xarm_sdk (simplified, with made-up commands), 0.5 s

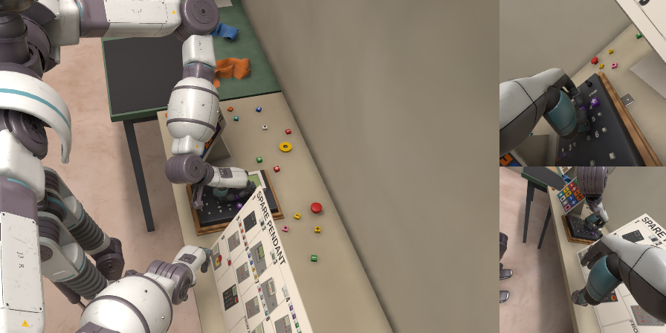R 310 -293 877, 4 5 -100, 58 81 6, 70, tips 21 13 153, 30 103 155, 6 104 155. L 499 -6 827, 17 20 -97, -98 -6 -18, 3, tips 25 -41 133, 27 -73 136, 9 -56 78. Base. Camera 275 -1005 2094, 17 65 -74, 97 -24 1
right.set_servo_cartesian([309.9, -293.1, 877.0, 176.4, 0.0, 144.6])
right.set_gripper_position(499)
right.move_thumb(21.3, 13.1, 153.3)
right.move_index(29.8, 103.3, 154.9)
right.move_middle(5.8, 103.6, 154.5)
left.set_servo_cartesian([498.7, -5.8, 827.5, -169.2, 10.6, -84.4])
left.set_gripper_position(23)
left.move_thumb(24.5, -41.1, 133.4)
left.move_index(26.7, -73.1, 135.6)
left.move_middle(8.6, -56.2, 78.3)
base.move(0.0, 0.0, 0.0)

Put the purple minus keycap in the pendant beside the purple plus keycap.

right.set_servo_cartesian([309.9, -293.2, 877.0, 176.4, 0.0, 144.6])
right.move_thumb(21.4, 12.8, 153.3)
right.move_index(29.8, 103.5, 154.9)
right.move_middle(5.8, 104.0, 154.5)
left.set_servo_cartesian([499.5, -5.6, 825.4, -169.2, 10.5, -84.4])
left.set_gripper_position(0)
left.move_thumb(25.6, -50.3, 129.6)
left.move_index(28.7, -63.4, 130.8)
left.move_middle(8.7, -56.3, 78.2)
